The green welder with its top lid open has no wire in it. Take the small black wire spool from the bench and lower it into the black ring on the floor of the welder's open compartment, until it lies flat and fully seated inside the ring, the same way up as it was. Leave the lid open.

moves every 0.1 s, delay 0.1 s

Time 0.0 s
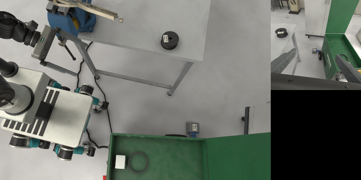C572 R441671340580558483476505403128e339584293

hold
R500503500
R500509500e500509500
R500519500e500518500
R500528500e501526501
R500533500e502528503
R500532500e502528502
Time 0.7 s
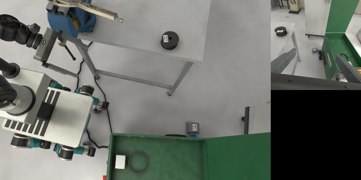C572 R441676340580558483476505403128e339589293

R500530500e501528501
R500525500e498529498
R500517500e497525496
hold
hold
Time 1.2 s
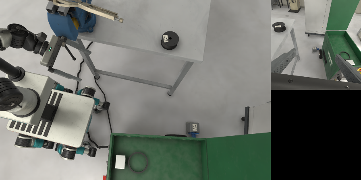C572 R441687340580557483476504403128e339600293

hold
R500501500
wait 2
R512504504
R526508507501499501500
R543513512502498501500
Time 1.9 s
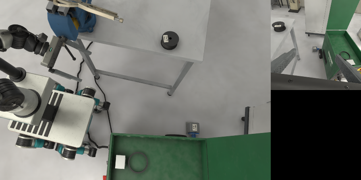C572 R442688341580557483476505403128e339602293

R555515515502497501500
R562517518502496501500
R566519519502496502500
R567519519503496502500
R567519519503496501500
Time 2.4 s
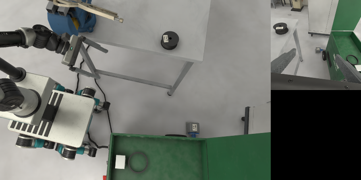C572 R463694347579560487479506402128e355599308

R567519519503495501500
R567519519503495501500
R568519519503495501500
R567518520503495501500
R568518520503494501500
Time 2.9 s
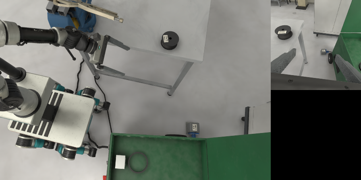C572 R490702355578562493484509402128e376603321

R567517521504493501500
R568518522504492501500
R567517522504492501500
R567517524503490500500
R566516526503489500500
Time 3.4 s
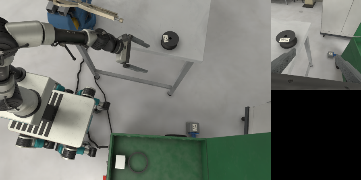C572 R517709363576564503492513401128e398614329

R563514529503486500500
R557512532502483500500
R543506534500479498500
R527500538499477496500
R513494542496477495500
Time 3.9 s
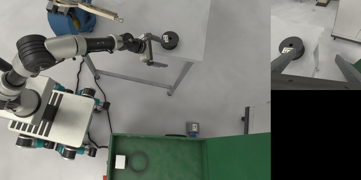C572 R540716375573565519512515402128e420630323

R505492547494477494500
R505493549493479494500
R507495548493482495500
R509497540494487496500
R509499531495491497500
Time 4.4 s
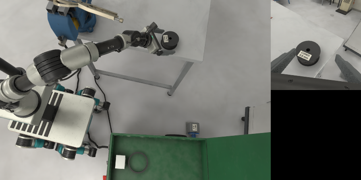C572 R544714394570562535541505409128e429640318

R506500519
hold
R501500503500499499500
hold
hold
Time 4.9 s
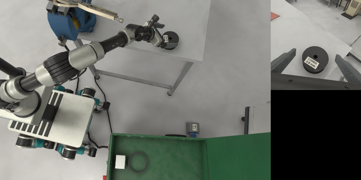C572 R546713402568562538549500413128e432646321

hold
R503506501499500503500
R505513502497500505500
R508521503496500508500
R508524504495500509500
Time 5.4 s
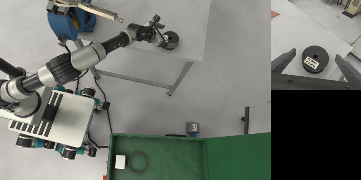C572 R547716402566565537549500413128e434649321

R508524503496500508500
R507522504496500507500
R506518502
R504513502498500503500
R502509501
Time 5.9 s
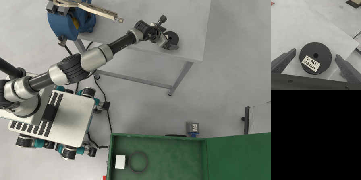C572 R550725404559573533549500413128e438662327

hold
hold
R500500500500500500460
R500499500500500500460
R500499500500500500460
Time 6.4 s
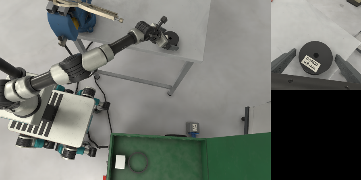C572 R551726404559574533549500413116e438665329

R500499500500500500460
R500499500500500500490
R500499500500500500490
R500499500500500500490
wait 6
R501498501
hold
hold
R500498500
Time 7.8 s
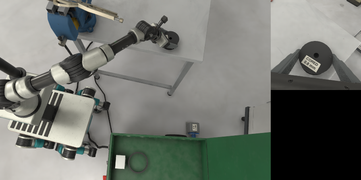C572 R551726404559574533549500413099e438665329

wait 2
R500490493500502500500
R501482485500505500500
R502476468500510499500
R502477452500515499500
R501483436500519500500
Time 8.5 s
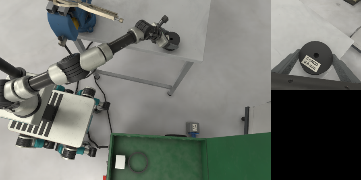C572 R551722398561574529543500410099e438661327

R499489427500522500500
R497495423500523500500
R495500421500523500500
R493504421500522500500
R491508421500521500500
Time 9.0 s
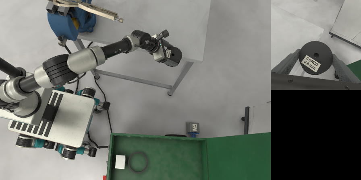C572 R551719369567574510514500401099e432645318

R489512423500519500500e487478483
R487514424500519500500e489482484
R485516425500518500500e490484485
R484518426500517500500e490486488
R482520427499516500500
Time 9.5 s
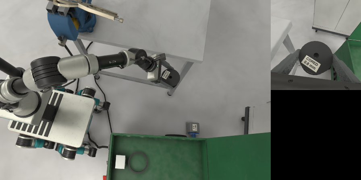C572 R547725338567574492487501401099e427636311

R481522428499515501500
R480523429500514500500
R479524430500513500500
R477527431500512500500
R476527433499512500500
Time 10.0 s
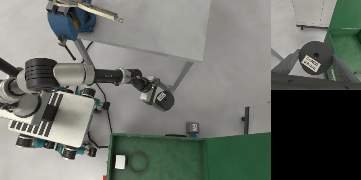C572 R540734309564574479468501405099e424632307

R475529434499511500500
R474530435500511500500
R473532436500510501500
R472533437500509501500e506508488
R472534438499508500500e507510481
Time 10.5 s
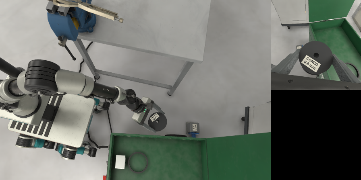C572 R530747282560574469454501411099e424633305

R471535439500507500500
R471536441500506500500
R471536442500506500500
R470538443500505500500
R471539444500504500500
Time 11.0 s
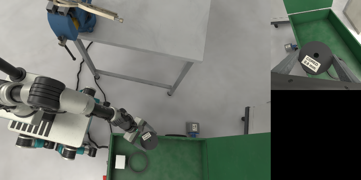C572 R519762257556574463446500416099e427638293

R471540446500503500500
R473541448500503500500
R476540453
R480539458500502499500
R484536467
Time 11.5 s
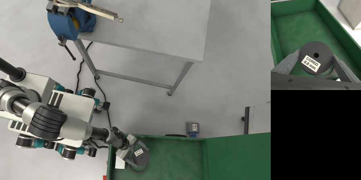C572 R509779236555574461442500418099e427649271

R488533475
R493527485
R496522491
R498513496
hold
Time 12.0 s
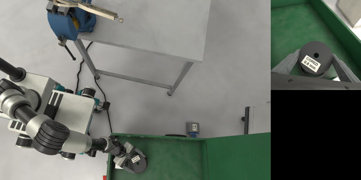C572 R505792227555574461442500419099e426660260

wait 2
R500499500
R501501501
R501503501
R501505502
R501505501
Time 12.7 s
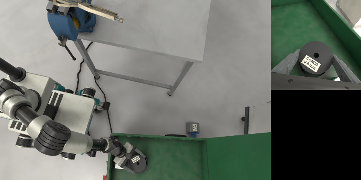C572 R505794227555574461441500419099e426663259

R501506501
R501506501
R500506501
R500505500
R500505500
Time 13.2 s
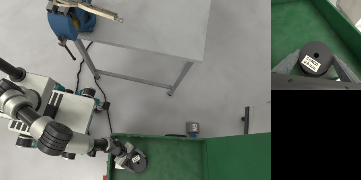C572 R506797228555574461441500419099e427665259

R500506500
R500506500
R500506500
R500505500
R499506500
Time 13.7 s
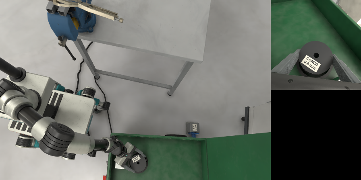C572 R506800227555574461441500419099e428668259

R499505500
R499504500
R500503501
R500504501
R500499500
hold
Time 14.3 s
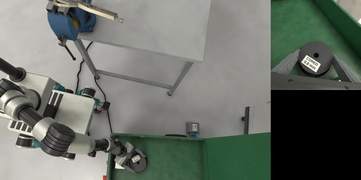C572 R506801227555574460441500419099e428670258

hold
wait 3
R500500500500500500514
R500500500500500500511
R500501501
hold
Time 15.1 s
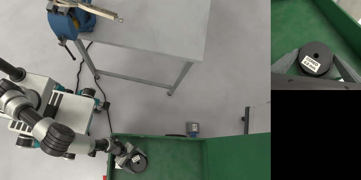C572 R506801227555574460441500419112e428670258

R500497501
R500488501
R499477501
R497464502
R494454504
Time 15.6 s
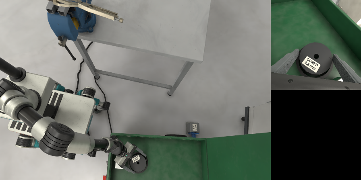C572 R506798228555574460441500419110e428667259

R489446507
R485444511500500501518
R481447514
R480454515
R481464514
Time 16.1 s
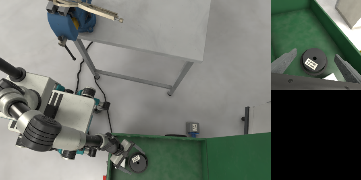C572 R501778231555574461442500419128e421647263

R485475511500501500500
R491486507
hold
hold
hold
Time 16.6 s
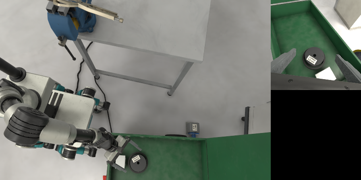C572 R496767235554574460441500419128e416637267

hold
hold
hold
R500501499
hold
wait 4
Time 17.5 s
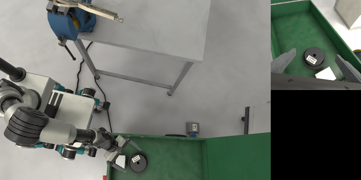C572 R496768235554574460441500419128e416637267

hold
hold
hold
hold
hold
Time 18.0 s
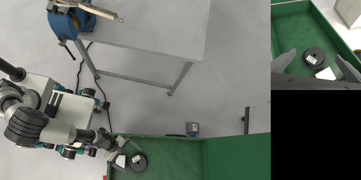C572 R496768235554574460441500419128e416637267

done
